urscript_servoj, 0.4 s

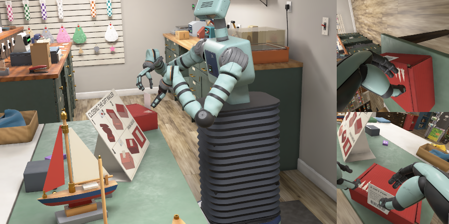R joints 46 50 -25 128 88 -88 83, 461 -86 192, -16 47 -87, 95 32 0, 34, tips 13 16 105, 18 63 105, 3 63 105. L joints 39 23 -31 129 73 -115 -15, 450 44 125, 66 11 -74, 16 95 28, 28, tips 13 -19 105, 18 -59 106, 3 -60 105. Torso joints 232. Base. Camera 793 2132 664, -19 -95 -26, -98 21 -4
servoj([0.8014, 0.8741, -0.4421, 2.2315, 1.5407, -1.5404, 1.4554]) # right
rq_move(147) # right
set_thumb([0.013, 0.016, 0.105]) # right
set_index([0.018, 0.063, 0.105]) # right
set_middle([0.003, 0.063, 0.105]) # right
servoj([0.6846, 0.3973, -0.5480, 2.2588, 1.2807, -2.0142, -0.2618]) # left
rq_move(168) # left
set_thumb([0.013, -0.019, 0.105]) # left
set_index([0.018, -0.059, 0.106]) # left
set_middle([0.003, -0.060, 0.105]) # left
set_torso([0.232])
set_base([0.000, 0.000, 0.0000])

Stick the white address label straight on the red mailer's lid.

servoj([0.8005, 0.8737, -0.4423, 2.2312, 1.5401, -1.5400, 1.4547]) # right
rq_move(146) # right
set_index([0.017, 0.063, 0.105]) # right
set_middle([0.003, 0.062, 0.105]) # right
servoj([0.6925, 0.3371, -0.4525, 2.1465, 1.2715, -1.9621, -0.1237]) # left
set_thumb([0.012, -0.019, 0.105]) # left
set_middle([0.003, -0.059, 0.105]) # left
set_base([0.000, 0.000, -0.0003])
